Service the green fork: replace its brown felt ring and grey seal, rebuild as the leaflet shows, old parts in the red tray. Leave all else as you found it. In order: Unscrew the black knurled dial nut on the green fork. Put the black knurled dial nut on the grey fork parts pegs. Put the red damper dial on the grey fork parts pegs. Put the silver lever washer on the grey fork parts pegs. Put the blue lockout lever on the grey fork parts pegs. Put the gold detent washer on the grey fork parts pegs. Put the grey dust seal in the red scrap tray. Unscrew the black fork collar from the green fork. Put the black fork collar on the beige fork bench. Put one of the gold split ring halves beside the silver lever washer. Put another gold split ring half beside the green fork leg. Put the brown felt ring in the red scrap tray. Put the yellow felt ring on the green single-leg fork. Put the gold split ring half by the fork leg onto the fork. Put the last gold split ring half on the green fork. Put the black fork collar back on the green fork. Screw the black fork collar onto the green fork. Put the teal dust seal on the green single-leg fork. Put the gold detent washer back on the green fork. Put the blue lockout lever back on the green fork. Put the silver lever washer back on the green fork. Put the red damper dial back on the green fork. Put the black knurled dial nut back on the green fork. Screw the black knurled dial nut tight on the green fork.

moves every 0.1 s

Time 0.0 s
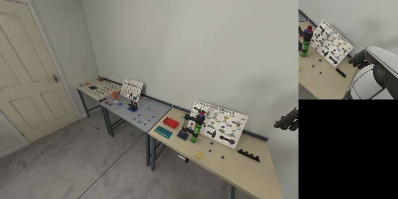C530 R640582321500600500547500588136t521485675i530648677m506649678r482650673l460647646e542537238 E528530

hold
E491503
E467512
E434524
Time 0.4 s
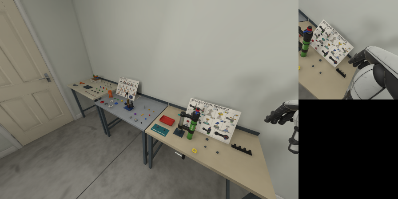C531 R633582332500600500540500591136t521485675i530648677m506649678r482650673l460647646e542537241 E524531

E401535
E378543
E369546
E377544
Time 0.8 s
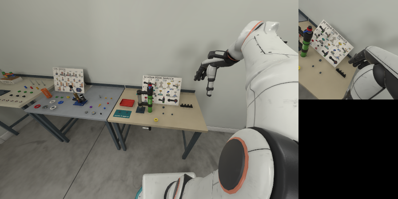C542 R567579386500600500490500600136t521485675i530648677m506649678r482650673l460647646e532534262 E494542

E400536
E434523
hold
hold
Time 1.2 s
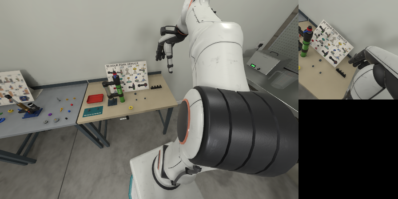C548 R521577401500600499462500593136t521485675i530648677m506649678r482650673l460647646e523532272 E478547

hold
hold
hold
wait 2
B504503500
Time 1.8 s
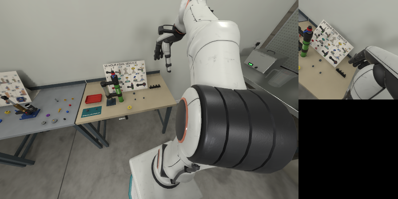C548 R519577401500600499461500592136t521485675i530648677m506649678r482650673l460647646e522532272 E477548

B512508500
B523516500
B533523500
R497500501 B541528500
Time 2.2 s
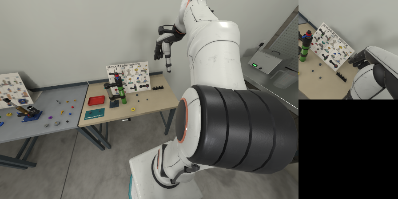C548 R519577401499600500461500592136t521485675i530648677m506649678r482650673l460647646e524532271 E477548

B547532500
B550534500
B551535500
B550534499
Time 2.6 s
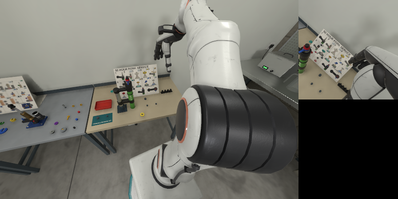C548 R519577401500600499461500592136t521485675i530648677m506649678r482650673l460647646e525532270 E477548

B545531499
B539527500
B530521500
R503499498 B521514500
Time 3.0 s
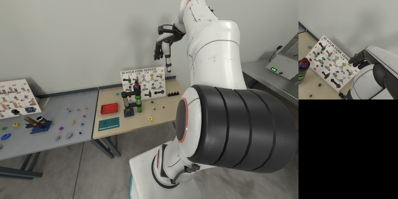C548 R519577401500600499461501592136t521485675i530648677m506649678r482650673l460647646e524532271 E477548

B510507500
hold
hold
hold
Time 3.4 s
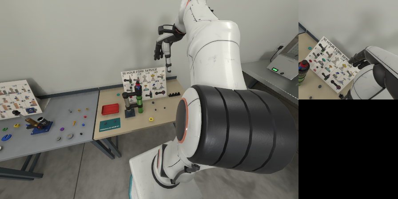C548 R519577401500600499461500592136t521485675i530648677m506649678r482650673l460647646e522532272 E477548

hold
hold
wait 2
Ri498500500m500482499r500493501l500499500
Ri495500500m500444486r500461498l502479508
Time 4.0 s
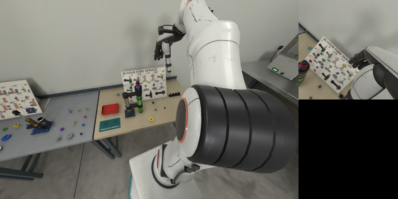C548 R519577401500600499461500592136t521485675i528648677m506635677r482643673l460645647e522532272 E477548

Ri493500499m502422452r502417467l507436502
Ri494500499m503441433r503422431l510414467
Rm503476449r502460430l506440435
Rl502480444
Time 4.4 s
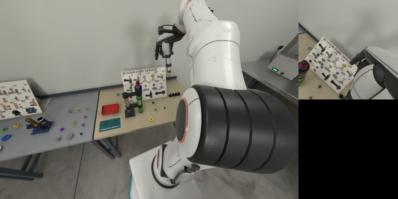C548 R519577401500600499462500592100t521484675i521648676m509562608r485556600l469553600e522532272 E477548

hold
Rr501500497l501499495
Rl501500497
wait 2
Rl500501499
hold
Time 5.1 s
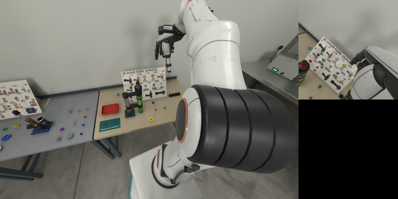C548 R519577401500600499461500592100t521484675i521648676m509562606r486557594l469555584e522532272 E477548

hold
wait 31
R490504497500495500500t500505501i500487502
R480508494500490500500t500511501i500482502
R473511492500486500500t500512501i500484501
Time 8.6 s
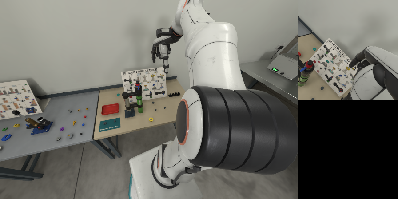C548 R513580399500600500452501588083t522493677i521632678m509562606r486557594l469555584e522532272 E477548

R471512492500483500500t500513500i500487500
R472512493500482500500t500512500i500487500
R474511493500482501500t500512500i500487500
R475511492500482501500t500512500i500487493
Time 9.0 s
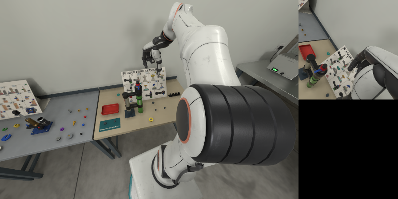C548 R501585396501600500430501572059t522509677i521615678m509562606r486557594l469555584e523532273 E477548

R476511493500481501500t499512500i500488486
R476510493499481501500t500510499i502488481
R476511494499482501500t500509494i502490487
R475512493500482501500t501510486i502491494
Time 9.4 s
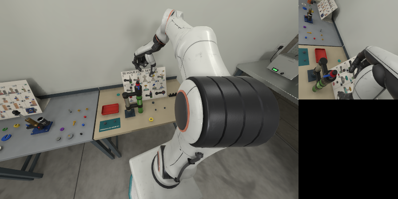C548 R490590393501600500413501549036t522523673i524598657m509562606r486557594l469555584e523532278 E477548

R474514493500481501500t501510481i500498499
R474518492499482501500t501510485i500498499
R476522493499484501500t501508494
R485522495500489501500t499503504i501492498m500500498r500501498l501500499
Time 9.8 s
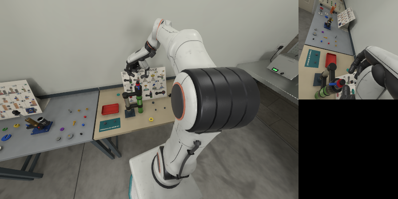C548 R479598390501600500403501525022t523536656i524595656m509562606r486557594l469555584e523532284 E477548

R494518498500494501500t499495502i500499500m500500499r500501500l501500500
R499509499t501499497
R501503500m500500501r500500501
hold
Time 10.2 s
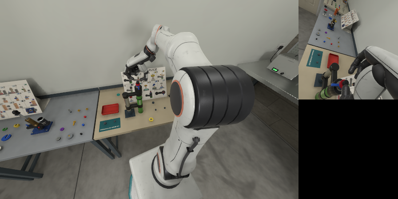C548 R479602390500600500402500522022t524535655i524594656m509562605r486557594l470555584e523532285 E477548

Rt500506498i500497499
Rt500504500i500500501
Ri500501500
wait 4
R501499499
hold
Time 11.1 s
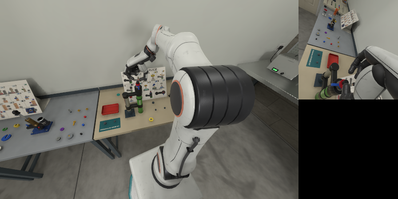C548 R479602390500600500402500522018t524539655i524595656m509562605r486557594l470555584e523532285 E477548

hold
hold
R501501502500506500500
R502503506500512500500
R502504505500515500500
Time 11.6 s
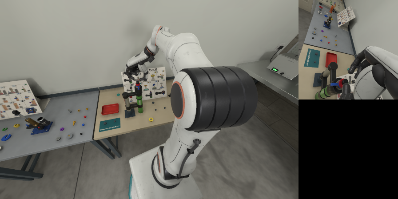C548 R479603391500600500405500530018t524539655i524595656m509562605r486557594l470555584e523532284 E477548

R501506503500516500500
R500506501501516500500
R500506500501516500500
R500507499501516500500
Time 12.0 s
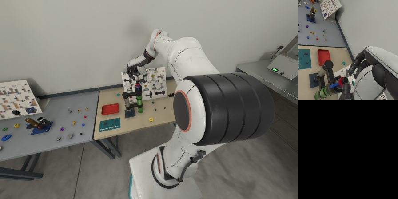C548 R479606393500600499415501553018t524539655i524595656m509562605r486557594l470555584e523532278 E477548

R501508499501516500500
R501508499502513500500
R500507499502510500500
R500504499501505500500
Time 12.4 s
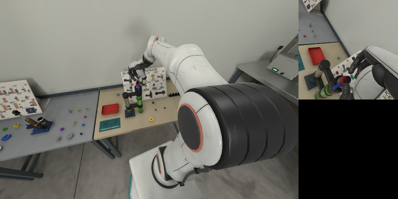C548 R479610393500600500427500569018t524539655i524595656m509562605r486557594l470555584e524532273 E477548

hold
hold
Rt500502500i500498500
Rt500504500i500496500
Ri500496500
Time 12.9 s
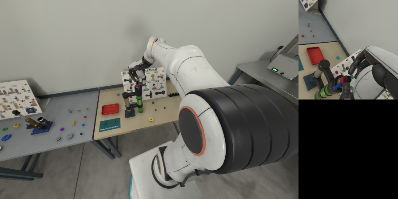C548 R479610392500600500428500569014t524542655i524592656m509562605r486557594l470555584e524532272 E477548

Rt500503500i500495500
Ri500495500
Rt500502500i500495500
Rt500503500i500495500
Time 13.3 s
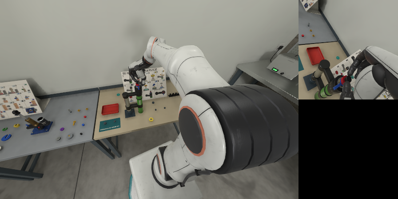C548 R479610392500600500428500569009t524544655i525586657m509562605r486557594l470555584e524532272 E477548

Rt500503500i500495500
Rt500504500i500495500
Rt500500499i500499499
Rt502510495i502490494m500500498r500500498l500500498
Rt503520490i504481489m500499495r500500496l500500496
Rt504527486i506475485r500500496l501501496
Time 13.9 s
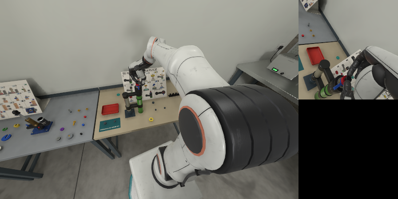C548 R479610392500600500428500569004t524547654i526582656m509562603r486557592l470556582e524532272 E477548

Ri505476485m500500495r500500496l501501496
Rt504527487i506475485m500500495r499500496l501501496
Rt504527486m500500496r499500496
Rm500500496r500501496l500501497
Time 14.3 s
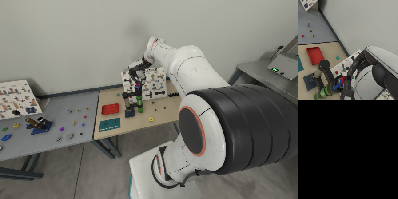C548 R479610392500600501428499569003t524548654i526582656m509561596r486557586l470557577e524532272 E477548

R500499500500499500500i506474484m500500496r500501496l500501497
R500500500500489500500m500500496r500501496l500501497
R500500500499479500500m500501496r500501497l500501497
R500500499499475500500t502525487i505476485r500501497l500501498
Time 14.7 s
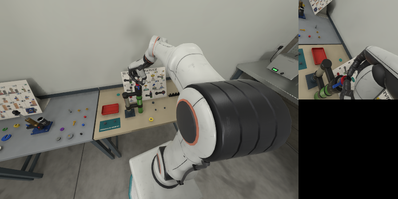C548 R479610393500600501418499557003t527548654i526582657m509562591r486558582l469558573e523532276 E477548

R499500499499474500500m500502498r499502498l500501499
R499500499500473500500t501527486i506474483
R499500500499473500500r499502499
R499501500499474500500
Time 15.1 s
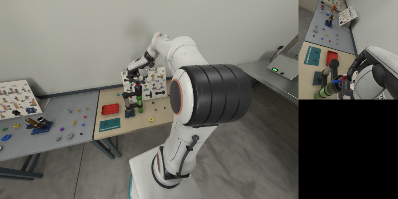C548 R479610392500600501402500521004t528548654i526582656m509564589r485560580l469559572e522533288 E477548

R499501500499473500500t499527485
R499501499499473500500
R499501499499474500500
R499501500499474500500
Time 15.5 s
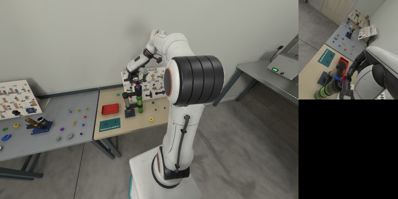C548 R478610392500600501402500481004t527548655i526582656m509564589r485561579l469559572e521535301 E477548

R499501500499476500500
R499501500498484499500
hold
hold
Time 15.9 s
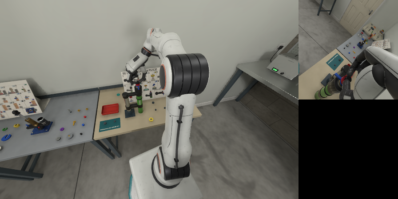C548 R478610392500600500409500458004t527548655i526582656m509564589r485561579l469559572e519538309 E477548

hold
R500499499500500500500
hold
hold
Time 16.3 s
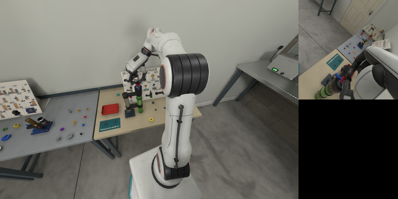C548 R478610392500600500409500458004t527548655i526582656m509564589r485561579l469559572e519538308 E477548

hold
R500499499500500500500
Rt499527485
hold
hold
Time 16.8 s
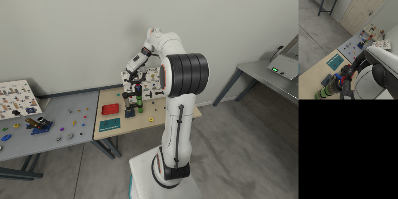C548 R478610392500600500410500457004t526548655i526582657m509564589r485561579l469559572e519538309 E477548

Rt500519491i504481489
R500500500t500506497i501494497
R499501501500501500500t501499500i500501500
Rt500499500
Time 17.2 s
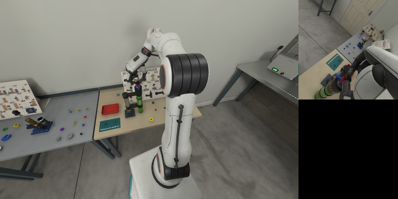C548 R478610392499600500409499458006t527546655i526583657m509564589r485561579l469559572e519538309 E477548

Rt500498500i500502500
Rt499498500i499502500
Rt499495500i499507500m500499503r500499502l500499502
Rt498495500m500499508r500499505l501498505
Rt499498500m500499508r500499504l502496506
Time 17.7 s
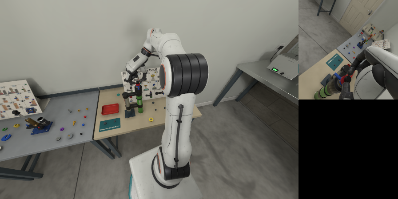C548 R478610392499600500409499458014t526541655i525590657m509563593r486560582l469558575e519538309 E477548

Rt499501500m499500509r500498508l501498507
Rm499499508r500499505
Ri500499500r500501505l500500505
Rt500501500i500499500m500500503r500500503
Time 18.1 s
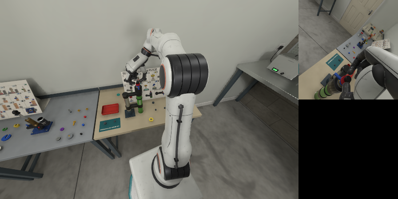C548 R478610392500600500409500458013t525542655i525591657m509561604r486559590l469556582e519538309 E477548

Rr500500503
R501498499r500499502l501500501
Rm500500501
R501498497r500499501
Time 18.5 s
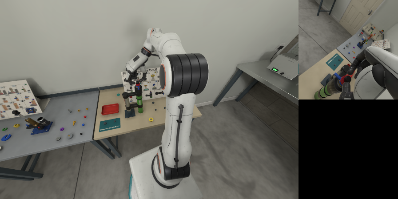C548 R478610392500600500409500458013t525543655i525591657m509562605r486558593l470555584e519538309 E477548

R504499491
R505498484
R497498482
R488499488
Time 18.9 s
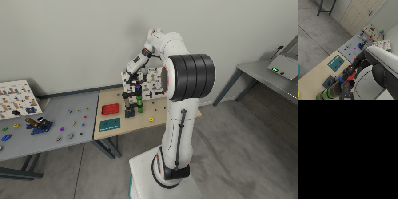C548 R478609387499600500409499458012t525543655i525591657m509561605r486557593l470556584e520536304 E477548

R492500506
R500499519
R503500516500500500500t497500500
R500501507t494501500
